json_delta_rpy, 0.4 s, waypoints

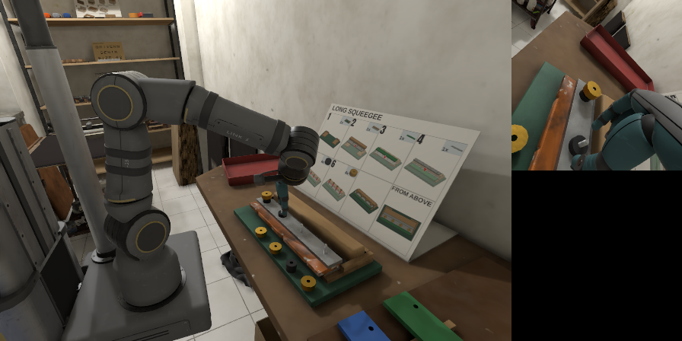R 389 12 929, 0 1 -100, 21 98 1, 23, tips 13 15 104, 12 64 106, 5 36 62. Base. Camera 176 -522 1280, 24 88 -40, 96 -29 -5

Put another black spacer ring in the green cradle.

{"arm": {"position": {"x": 0.0, "y": -0.3, "z": -5.9}, "rotation": {"roll": 0.0, "pitch": -0.2, "yaw": -0.2}, "grip": 0.25, "thumb": {"thumb_x": 0.0, "thumb_y": 3.0, "thumb_z": 0.0}, "index": {"index_x": 0.0, "index_y": -4.0, "index_z": 0.0}, "middle": {"middle_x": 0.0, "middle_y": 0.0, "middle_z": 0.1}}, "base": {"forward": 0.2, "left": -0.4, "turn_left": 0.0}}
